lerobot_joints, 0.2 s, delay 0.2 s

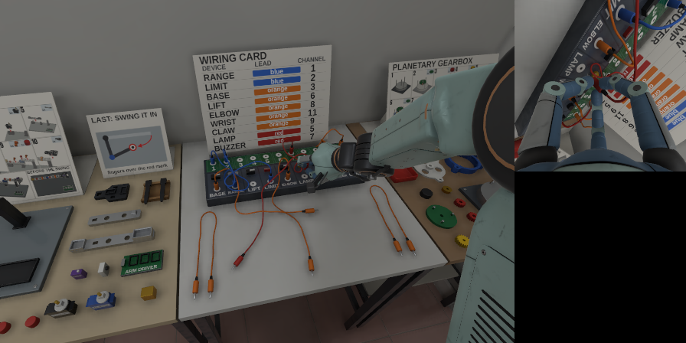R joints 14 11 120 99 24 -118, 543 -47 97, 68 20 -70, 69 16 71, 12, tips 0 -20 147, 11 0 143, -12 0 143. Torso joints 146. Base. Camera 63 195 598, 68 -13 -72, -19 -98 0
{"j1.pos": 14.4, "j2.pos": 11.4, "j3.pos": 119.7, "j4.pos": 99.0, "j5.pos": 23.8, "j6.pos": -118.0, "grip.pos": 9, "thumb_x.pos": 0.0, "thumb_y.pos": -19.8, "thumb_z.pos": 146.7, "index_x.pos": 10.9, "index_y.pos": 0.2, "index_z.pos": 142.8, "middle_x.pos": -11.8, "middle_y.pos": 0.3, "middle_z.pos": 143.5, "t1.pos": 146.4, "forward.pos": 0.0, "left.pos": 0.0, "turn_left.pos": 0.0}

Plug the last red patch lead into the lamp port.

{"j1.pos": 13.9, "j2.pos": 12.8, "j3.pos": 120.1, "j4.pos": 106.0, "j5.pos": 23.0, "j6.pos": -125.8, "grip.pos": 0, "thumb_x.pos": 0.0, "thumb_y.pos": -19.9, "thumb_z.pos": 146.7, "index_x.pos": -3.9, "index_y.pos": -0.3, "index_z.pos": 135.2, "middle_x.pos": 3.5, "middle_y.pos": -1.0, "middle_z.pos": 135.6, "t1.pos": 146.4, "forward.pos": 0.0, "left.pos": 0.0, "turn_left.pos": 0.0}
